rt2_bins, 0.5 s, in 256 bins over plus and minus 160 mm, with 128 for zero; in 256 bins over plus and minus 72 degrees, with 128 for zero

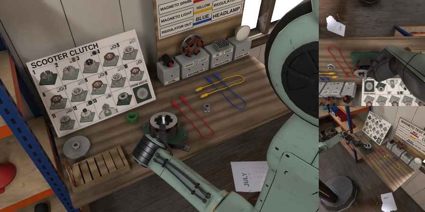R 534 -129 81, 63 -75 -18, 5 28 -96, 0, tips 20 49 148, 23 64 150, 8 54 75, -13 51 67. Camera 29 248 856, 56 -41 -72, -64 -76 -6

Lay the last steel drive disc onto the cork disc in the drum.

0 129 128 126 128 128 127 255 128 128 128 128 128 128 128 128 128 128 128 128
